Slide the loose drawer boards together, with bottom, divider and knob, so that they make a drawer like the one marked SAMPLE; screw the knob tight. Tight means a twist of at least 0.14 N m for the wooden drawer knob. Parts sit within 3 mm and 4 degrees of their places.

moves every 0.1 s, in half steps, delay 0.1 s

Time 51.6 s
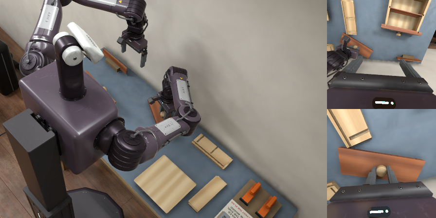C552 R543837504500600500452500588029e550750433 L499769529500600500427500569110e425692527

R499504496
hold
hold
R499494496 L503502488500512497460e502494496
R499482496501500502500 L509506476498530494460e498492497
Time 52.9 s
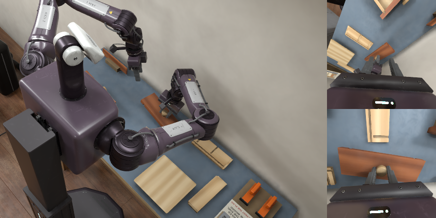C552 R542824495481598508416479550029e564735420 L508776507523597492519504598046e420694529

R497468462534426515500e525492441 L523516435518578471500
R497466462536426515500 L523516435520578470500
R497466462540428513500 L522516436523576468500
R498468464543430510500 L521516439525574466500
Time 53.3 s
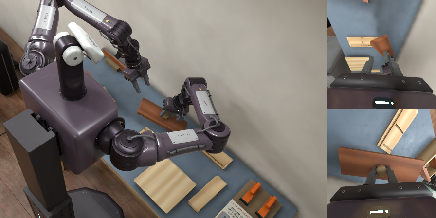C552 R542817487462591515408463489029e571732405 L513780493537592486571482568046e420696530

R498468464547432509500 L521514439529574465500
R497468462552436509500 L520514437531572464500e524506499
R495466461553438507500 L520514437532568466500
R497466462555438506500 L519512443532562466500
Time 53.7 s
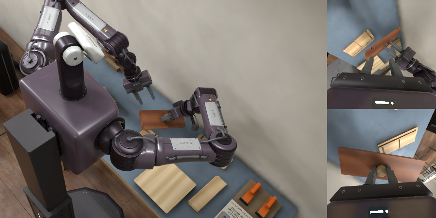C552 R541810480446581522431472433029e573730392 L519784480550584480587452515046e424698530

R498466464556444505500 L513510458525546473500
R497470467555450503500e499490463 L506506475517530482500
R496476475544462502500e500488477 L502502489508514491500
R496484485528476501500 L498500497
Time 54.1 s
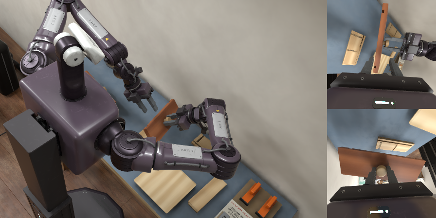C552 R541803472432568527468506406029e574728381 L523786470558578477573437474046e429700530

R497490492514488502500
hold
hold
hold
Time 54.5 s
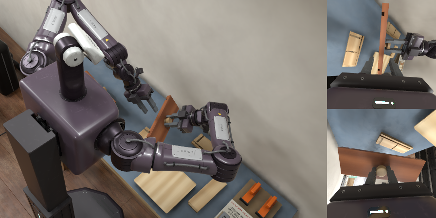C552 R541801470428563528479518404029e574727379 L523786470558578477572437472046e430700530

hold
R496498501 L496498498
R494498502 L493498498
hold
hold
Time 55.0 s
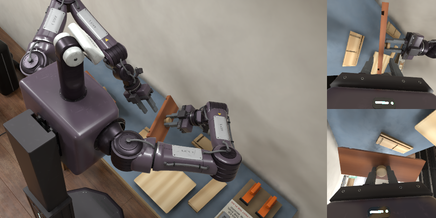C552 R541802470428563528479518404029e574728379 L522786470558578476573437472046e429700530

L497498500
hold
L499502498
L505510496
L512520493e526506498
L520530490500500497500
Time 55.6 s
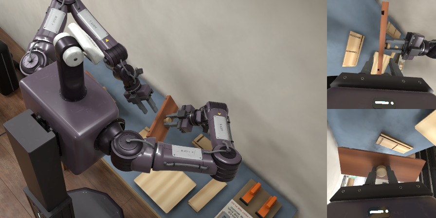C552 R541801470428563528479518404029e574728379 L523787469558578476573437472046e431701530

L523536488
L523536488
L520532490
L516526491
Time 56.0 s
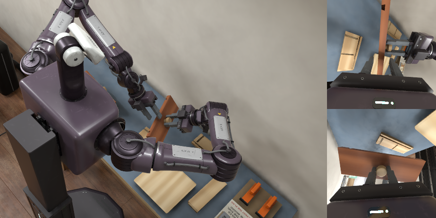C552 R541802470428563528479518404029e574728379 L529795467559577477572437472046e439705529

L511518492
L506512495
L502506499
L500502500
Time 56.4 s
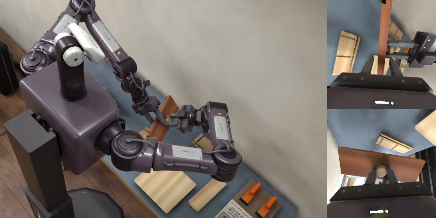C552 R541802470428563528479518404029e574728379 L532800466559577477572436472046e444708528

hold
hold
L496498498500500500460
L496498498500500500460
L496498501500500500460
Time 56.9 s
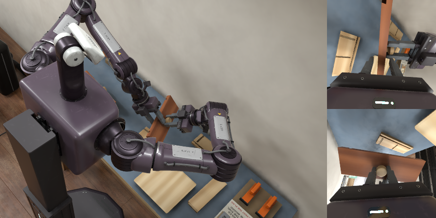C552 R541802470428563528479518404029e574728379 L532800466559577477572436472046e445709528

hold
L497498500500500500470
hold
hold
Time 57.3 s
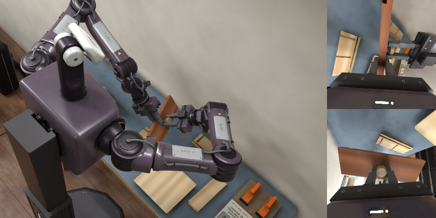C552 R541802470428563528479518404029e574728379 L532800466559577477572437472019e444709528

hold
hold
hold
R496498501500500500515
R496498501500500500513
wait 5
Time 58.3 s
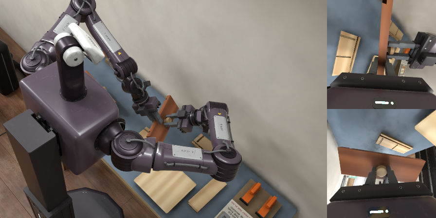C552 R541801470428563528479518404030e574728380 L532800466559577477572437472019e445708528

hold
R502494496
R514484492
R532470486
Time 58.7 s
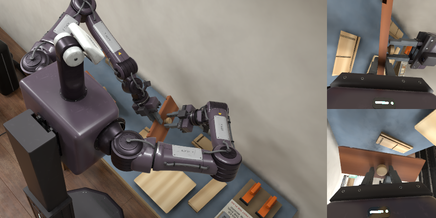C552 R542801470427563528479518404042e574727379 L532800466559578476572437472019e445709528

R552452476
R557448472 L498500504498496501500
R544458479500502500500 L502506513494488509500
R526472488 L511514524491476522500e526498488
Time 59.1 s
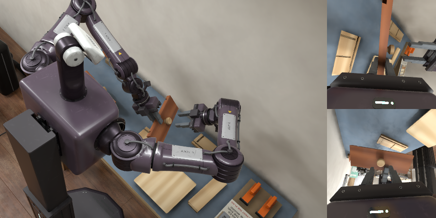C552 R553791465428563529478518404042e574722376 L533801466558578477574438475019e445709528

R511488494 L518522537488460534500e542494479
L523528548487450542500
L524530552488444544500
L524528552493440543500
